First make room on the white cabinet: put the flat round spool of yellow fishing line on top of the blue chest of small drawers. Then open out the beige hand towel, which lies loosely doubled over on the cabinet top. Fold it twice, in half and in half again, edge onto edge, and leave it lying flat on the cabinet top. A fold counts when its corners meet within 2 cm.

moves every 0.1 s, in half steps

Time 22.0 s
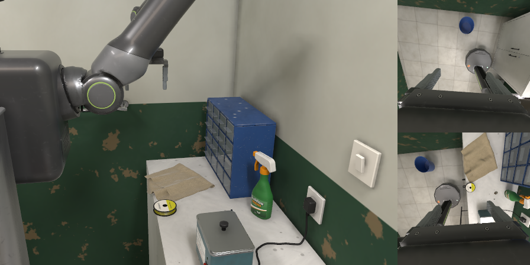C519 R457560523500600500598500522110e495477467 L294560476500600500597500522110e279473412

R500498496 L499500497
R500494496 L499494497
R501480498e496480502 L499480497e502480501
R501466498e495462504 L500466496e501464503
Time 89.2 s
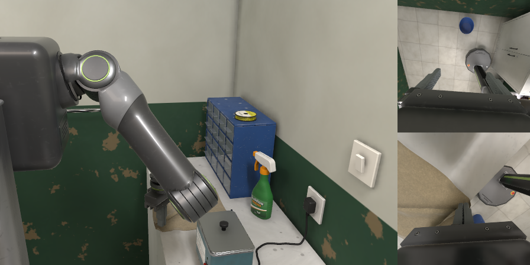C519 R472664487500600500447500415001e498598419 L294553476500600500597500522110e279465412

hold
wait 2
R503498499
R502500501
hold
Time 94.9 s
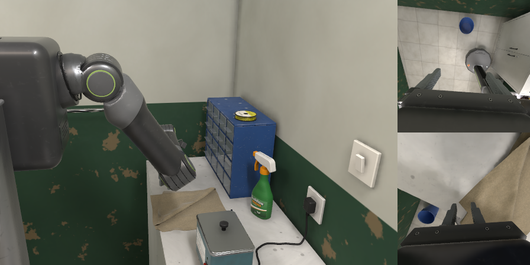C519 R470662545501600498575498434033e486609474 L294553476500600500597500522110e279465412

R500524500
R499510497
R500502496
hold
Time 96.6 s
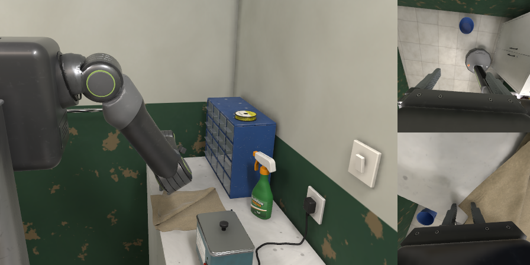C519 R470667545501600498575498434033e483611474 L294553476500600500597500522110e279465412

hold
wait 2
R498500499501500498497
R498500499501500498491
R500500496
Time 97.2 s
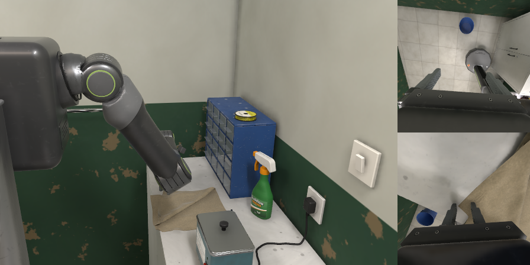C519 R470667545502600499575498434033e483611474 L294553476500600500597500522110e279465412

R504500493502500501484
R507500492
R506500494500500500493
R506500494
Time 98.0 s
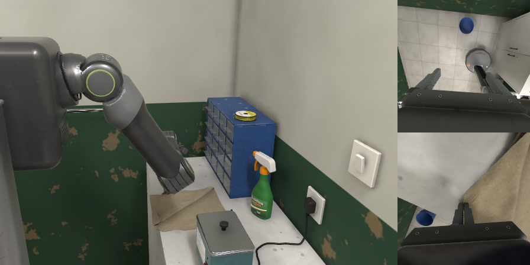C519 R472667543502600499575498434002e485611472 L294553476500600500597500522110e279465412

R503500495
R503498495
hold
R501496498
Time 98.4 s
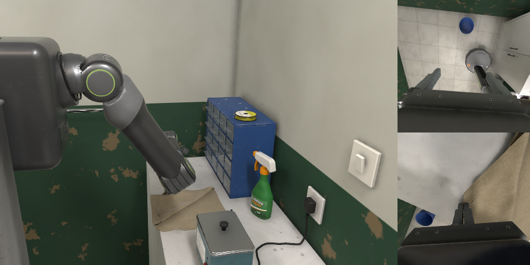C519 R473667542502600499575498434002e486610471 L294553476500600500597500522110e279465412

R499494497
R499486497
R503478495
R505472496
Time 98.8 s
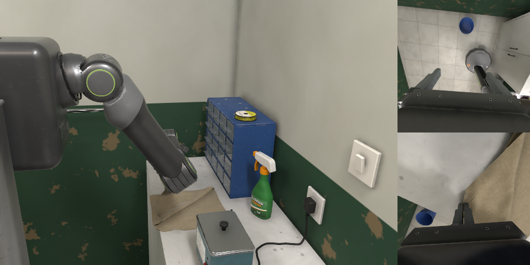C519 R473664542502600499575498434002e487610471 L294553476500600500597500522110e279465412

R503472495
R502482497
hold
hold
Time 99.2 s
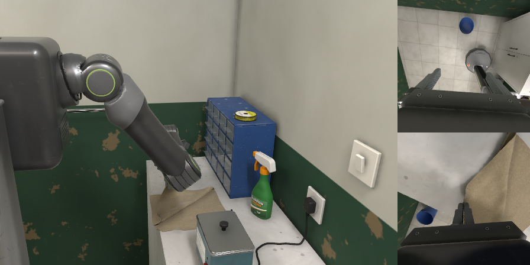C519 R474660542502600499575498434002e489608471 L294553476500600500597500522110e279465412

hold
R504486493506500506500
R513470487513500510500
R524452480518498516500
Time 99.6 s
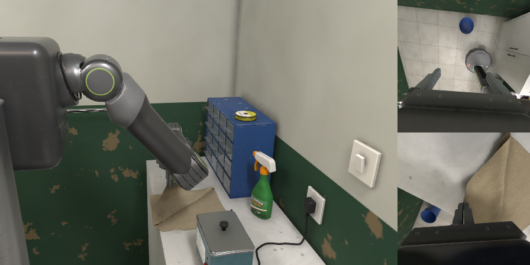C519 R475656540497600505575506434002e494605468 L294553476500600500597500522110e279465412

R531438472523496521500
R539432463523496523500
R545434457523496523500
R551442454521496520500
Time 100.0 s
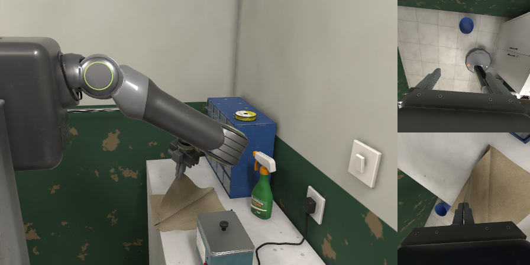C519 R485642532481596521574529440002e518580455 L294553476500600500597500522110e279466412

R554452449517496515500
R557464445511496509500
R558476446510498503500
R555488452516500500500
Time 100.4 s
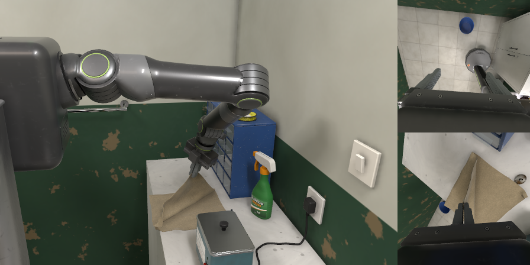C519 R496636522475593528574537444002e530540452 L294553476500600500597500522110e279465412

R550500456523502497500
R547508458525504494500
R544514459520504494500
R543520460503500490500
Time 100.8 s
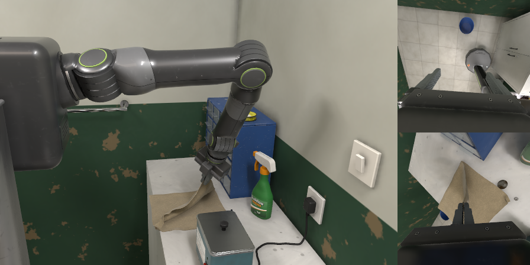C519 R508639512480588543574542448002e529528452 L294553476500600500597500522110e279465412

R542528462487498487500
R542540462475496483500
R542548462475494480500
R539556463477496479500
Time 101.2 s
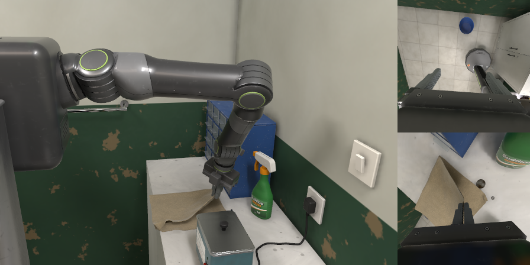C519 R516647505489595529580526446002e530538443 L294553476500600500597500522110e279465412

R536560464480496479500
R529556471482496480500
R520548479485498482510
R514538485489498484506
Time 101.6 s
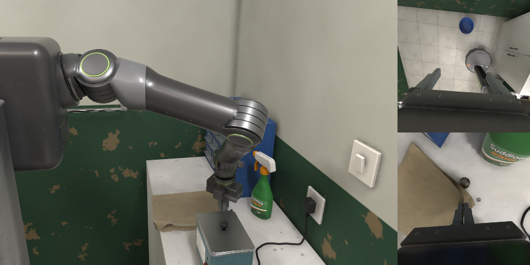C519 R523659499502599516584507446002e526558435 L294553476500600500597500522110e279465412

R509526489491498488518
R504512493
R500502496499500497521
R499496497
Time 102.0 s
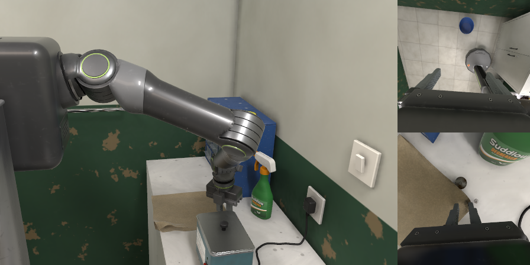C519 R525663498508599512584500446029e524564433 L294553476500600500597500522110e279465412

R499494497500500500520
R499486497
R496476500
R488462504497498501500
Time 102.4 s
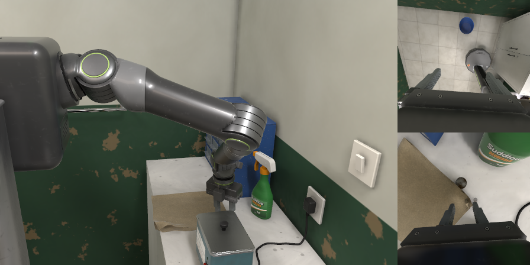C519 R525661498508599512584500446042e525560434 L294553476500600500597500522110e279465412

R476452513493494500509
R457456528490488501500
R441470539490484501522
R428484550491484504500
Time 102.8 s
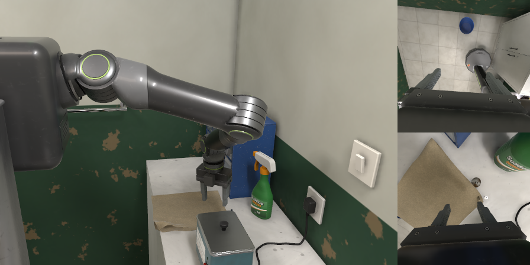C519 R514652505506600505589497455072e527557441 L294553476500600500597500522110e279465412

R420496554494482506530
R419502556496482507500
R421502553494484506518
R436502543495486504500
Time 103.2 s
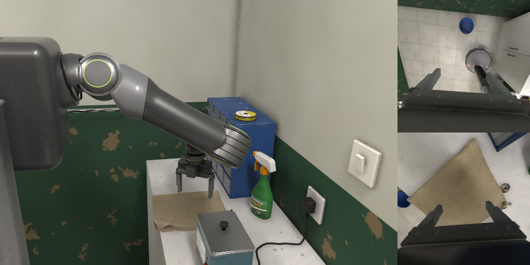C519 R497652518501600501594499467105e520578448 L294553476500600500597500522110e279465412

R455502529498490503500
R478500513
R495498501
R499498497500500500500
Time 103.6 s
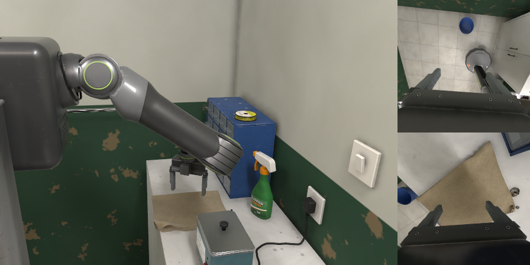C519 R493652521500600500595500470105e515585452 L294553476500600500597500522110e279465412

hold
hold
R499512497
R499526497
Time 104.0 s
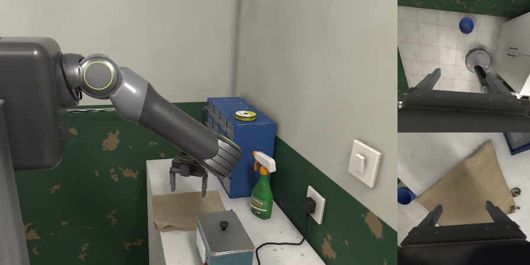C519 R493654520500600500595500470105e515586451 L294553476500600500597500522110e279465412

R499538497
R499546497
R499542497
R499530497
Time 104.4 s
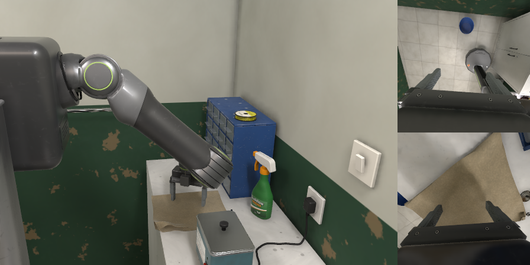C519 R493664520500600500595500470105e509594450 L294553476500600500597500522110e279465412

R498514499
R498504499
hold
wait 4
R499496497
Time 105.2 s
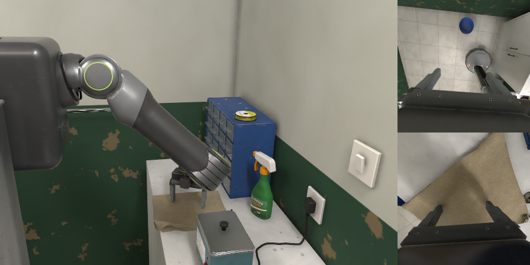C519 R493665520500600500595500470105e508595450 L294553476500600500597500522110e279465412

hold
R499498497
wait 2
R499500497
R499504497
R499508497
